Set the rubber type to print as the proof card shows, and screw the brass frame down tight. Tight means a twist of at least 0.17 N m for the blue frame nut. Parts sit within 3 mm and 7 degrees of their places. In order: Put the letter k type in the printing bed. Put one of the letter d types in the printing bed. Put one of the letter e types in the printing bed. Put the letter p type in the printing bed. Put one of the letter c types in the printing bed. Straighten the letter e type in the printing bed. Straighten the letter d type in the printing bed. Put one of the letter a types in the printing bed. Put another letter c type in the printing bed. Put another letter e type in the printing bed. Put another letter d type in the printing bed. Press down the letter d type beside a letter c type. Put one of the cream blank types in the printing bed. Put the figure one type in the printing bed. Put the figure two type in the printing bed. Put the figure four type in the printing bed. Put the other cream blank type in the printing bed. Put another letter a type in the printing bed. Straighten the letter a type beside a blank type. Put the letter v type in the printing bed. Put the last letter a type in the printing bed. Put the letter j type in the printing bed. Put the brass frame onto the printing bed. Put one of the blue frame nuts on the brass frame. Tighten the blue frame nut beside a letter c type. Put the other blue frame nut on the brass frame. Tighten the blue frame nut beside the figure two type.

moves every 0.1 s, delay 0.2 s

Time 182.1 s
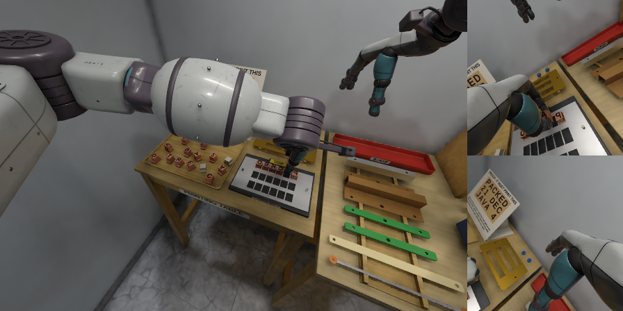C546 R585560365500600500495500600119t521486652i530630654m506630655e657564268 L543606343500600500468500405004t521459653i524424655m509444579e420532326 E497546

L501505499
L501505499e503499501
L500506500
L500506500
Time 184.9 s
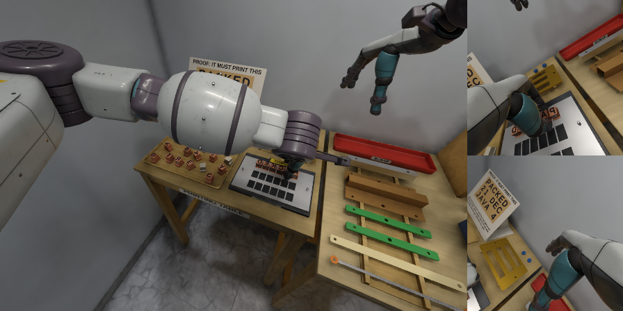C546 R585559365500600500495500600119t521486652i530630654m506630655e657563269 L544612343500600499469499405008t521461653i523421655m509444579e421535326 E497546

Lt501503500i500498500m500500502
Lt500502500m500501507
Lm500500507
Lm500500504
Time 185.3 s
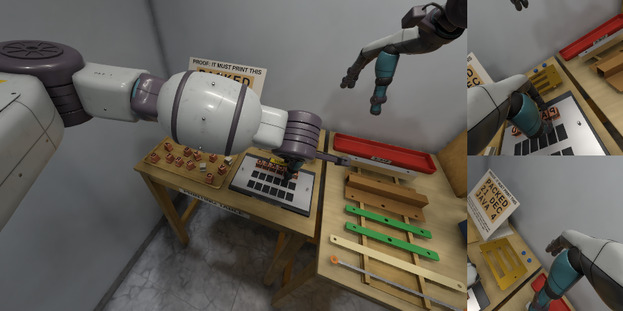C546 R585559365500600500495500600119t521486652i530630654m506630655e657563269 L544612343500600499469499405013t522464653i523418655m509445580e421535326 E497546

Lt500501500m500502505
Lm500502505
Lm500501505
L500499500
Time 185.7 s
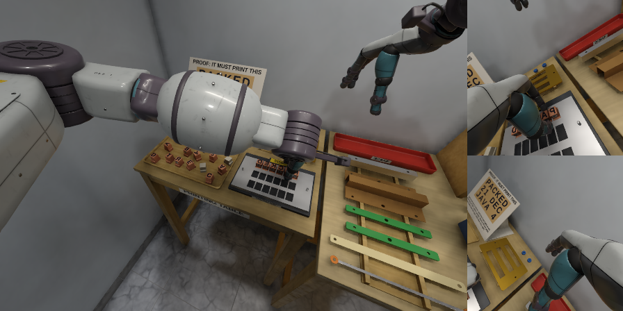C546 R585559365500600500495500600119t521486652i530630654m506630655e657563269 L544612343500600499469499405013t521465653i523418655m509447588e421535326 E497546

L500496500m499499502
L500493501m499499502
L500490500
L500487500e499489499
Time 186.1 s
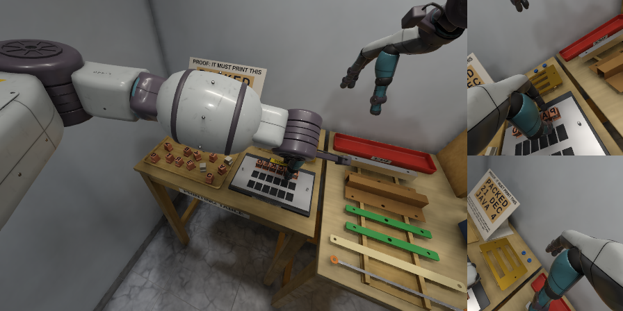C546 R585559365500600500495500600119t521486652i530630654m506630655e657563269 L544611343500600499469499405013t521466653i523418655m508446592e421535326 E497546

L499484500500502500500
L497484500500505500500
L494488499500507500500
L492491500500510500500
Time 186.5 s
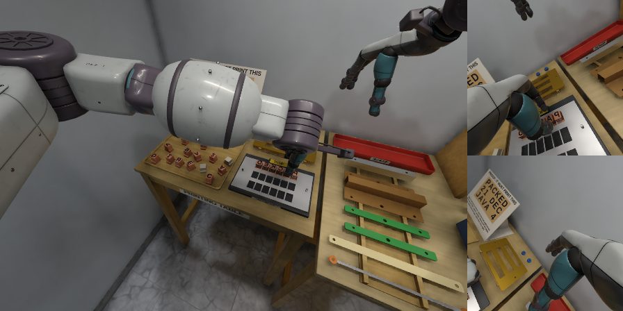C546 R585560365500600500495500600119t521486652i530630654m506630655e657564268 L543607343500600500467500406013t521466653i523418655m508446593e420532326 E497546

L490496500500513500500
L489499500500516500500e476497493
L487500500500518500500
L487500500500519500500
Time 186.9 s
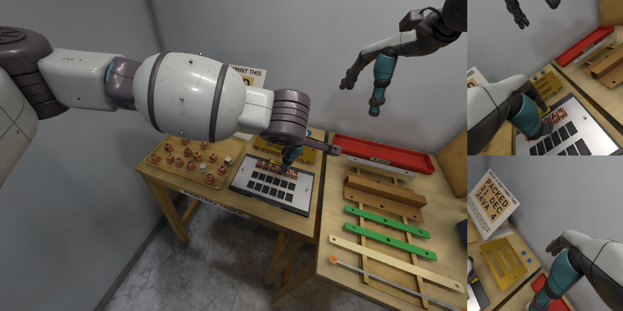C546 R585560365500600500495500600119t521486652i530630654m506630655e657563268 L540604343500600500452500412013t521466653i523418655m508446593e414530324 E497546

L487500500499519499500e474497490
L486501500499519499500
L486500500499519500500
L486500500499519500500e480494490
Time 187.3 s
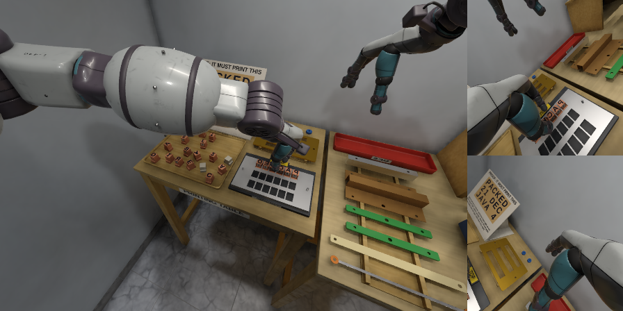C546 R585559365500600500495500600119t521486652i530630654m506630655e657563269 L535602342500600500430500429013t521466653i523418655m508446593e403527320 E497546

L486500500499519499500
L486500500500519499500
L486503498499519500500
L487501500499519500500
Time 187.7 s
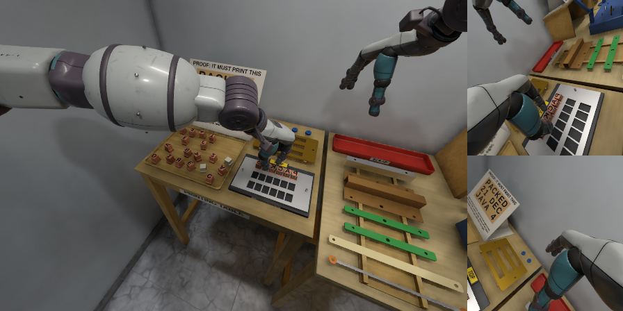C546 R585561365500600500495500600119t521486652i530630654m506630655e657564268 L529604343500600500413500451013t521466653i523418655m508446593e394527317 E497546

L487500499499519500500
L487500499499519500500
L486500499499519500500
L486500499499519500500e493512497
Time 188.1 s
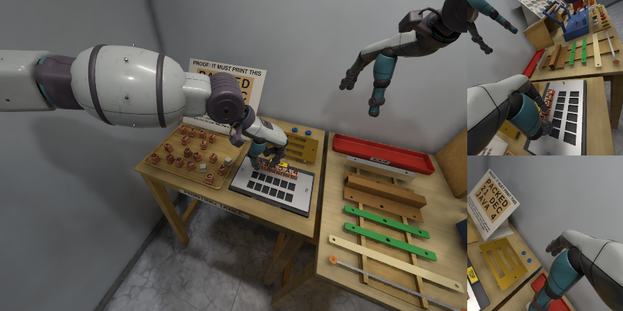C546 R585561365500600500495500600119t521486652i530630654m506630655e657564268 L523604342500600500403500478013t521466653i523418655m508446593e389528313 E497546

L486500499500519500500
L487500499500519500500
L487499499499519501500
L487501499499519501500e501512501
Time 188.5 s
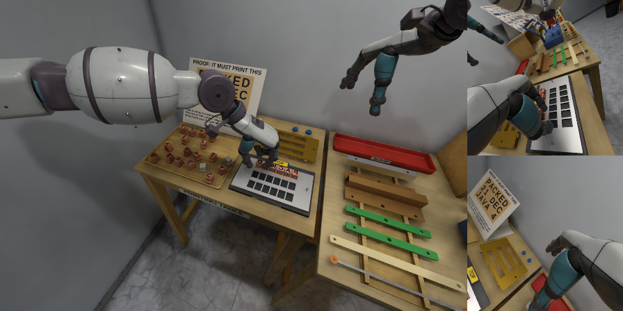C546 R585560365500600500495500600119t521486652i530630654m506630655e657563268 L517603341501600501400501506013t521466653i523418655m508446593e385532312 E497546

L487500500499519501500
L486500500499519501500
L486500500499519501500
L487501499500519501500e506506503
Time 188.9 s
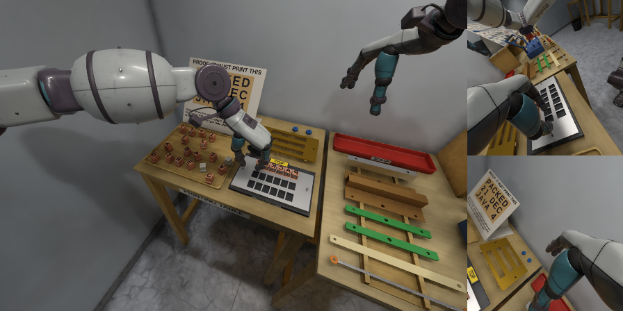C546 R585559365500600500495500600119t521486652i530630654m506630655e657563269 L512603341501600500406500533013t521466653i523418655m508446593e384538311 E497546

L487501499500519501500
L487500498499519501500
L487501498499519501500e508503505
L487500499500520501500
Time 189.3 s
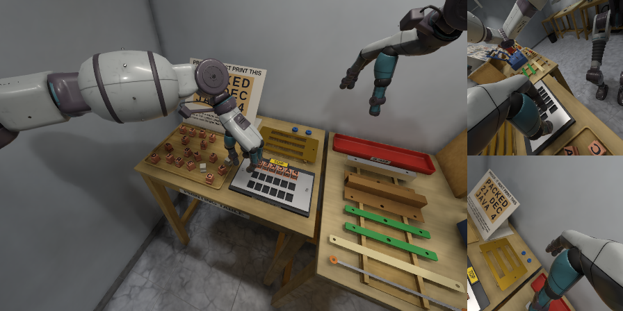C546 R585560365500600500495500600119t521486652i530630654m506630655e657564269 L506604341501600500418501558013t521466653i523418655m508446593e386542312 E497546

L487500500500520501500
L487500499500519502500e509499505
L486500499500519502500
L487499498500519501500
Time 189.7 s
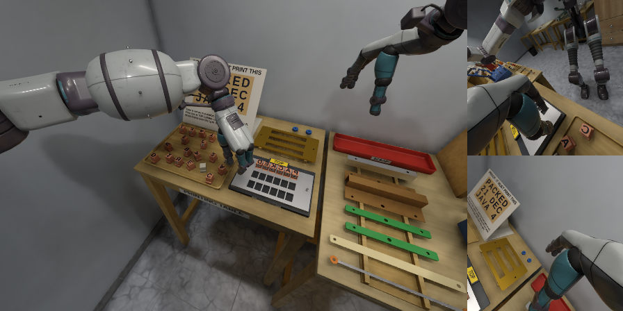C546 R585560365500600500495500600119t521486652i530630654m506630655e657563269 L500603340502600500438501579013t521466653i523418655m508446593e388543313 E497546

L487500499500519501500e509498505
L486499500500519502500
L486500500500519502500
L487500499500519501500e508497504
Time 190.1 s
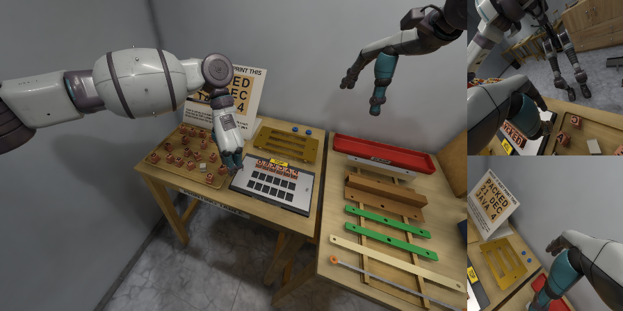C546 R585560365500600500495500600119t521486652i530630654m506630655e657563269 L495603340502600500462500593013t521466653i523418655m508446593e391543315 E497546

L487500499500519501500
L486499500500519502500
L486500500500519502500
L487501500500519502500e505495503
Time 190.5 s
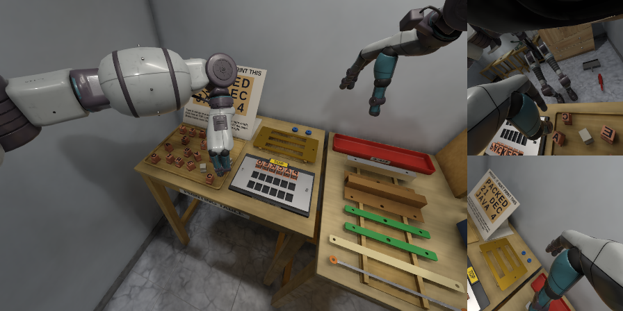C546 R585560365500600500495500600119t521486652i530630654m506630655e657564268 L489604339502600500489500599013t521466653i523418655m508446593e393543316 E497546

L488502499501518501500e504490503
L490505499501515501500e504484502
L492508500500512501500e505481502
L494509500500508501500e506482503
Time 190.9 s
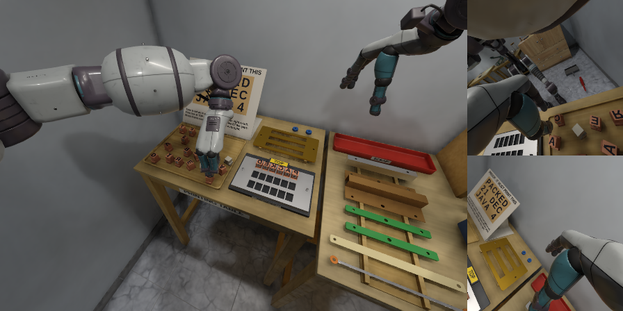C546 R585560365500600500495500600119t521486652i530630654m506630655e657563268 L483604339501600500516500599013t521466653i523418655m508446593e394541317 E497546

L496511500500505501500e504489502
L498507501500503501500
L500504501
hold
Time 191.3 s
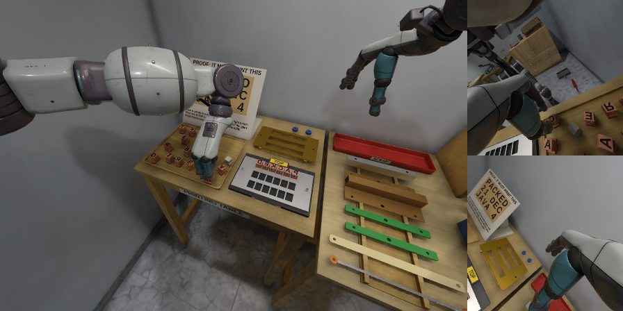C546 R585560365500600500495500600119t521486652i530630654m506630655e657564268 L481608339500600499527500596013t521466653i523418655m508446593e396535317 E497546

L500501500
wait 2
L498502500
L497503500
L498506500e498499499
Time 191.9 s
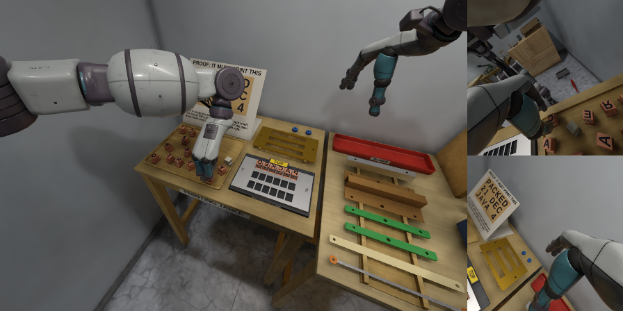C546 R585560365500600500495500600119t521486652i530630654m506630655e657564268 L481609339500600499527501596013t521466653i523418655m508446593e396535318 E497546

L499507500
L500508500
L500508499
L500508499
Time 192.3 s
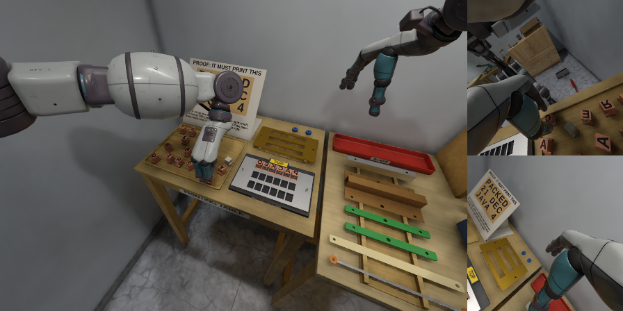C546 R585560365500600500495500600119t521486652i530630654m506630655e657564268 L480612339500600499527501596013t521466653i523418655m508446593e396535318 E497546

L500507499
L500506500
L500504500
L500503500
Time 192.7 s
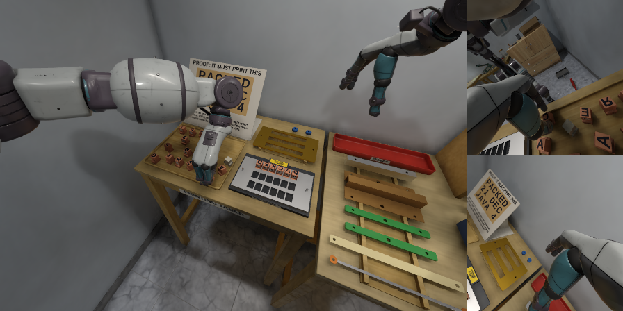C546 R585560365500600500495500600119t521486652i530630654m506630655e657564268 L480615339500600499527501596013t521466653i523418655m508446593e396537318 E497546

hold
Lt500497500i500504500
Lt500496500i500505500
Lt500496500i500506500
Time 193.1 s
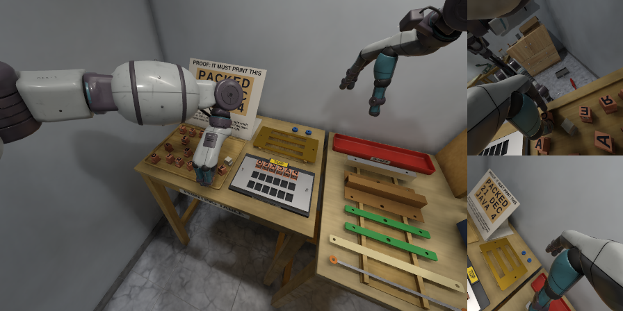C546 R585560365500600500495500600119t521486652i530630654m506630655e657564268 L480616339500600499527501596013t521466653i523418655m508446593e396538318 E497546

Lt500496500i501506500
Lt500496500i501506500
Lt500497499i500504499
Lt501492498i501508497m500500497
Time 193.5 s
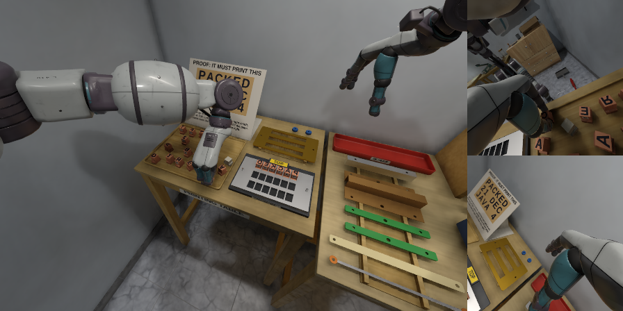C546 R585560365500600500495500600119t521486652i530630654m506630655e657564268 L480616339500600499527501596006t521462653i524424656m508446593e396538318 E497546

Lt501487496i502513495m501501496
Lt501486496m501500496
Lt501485496i502514496m500500496
Lm500500496
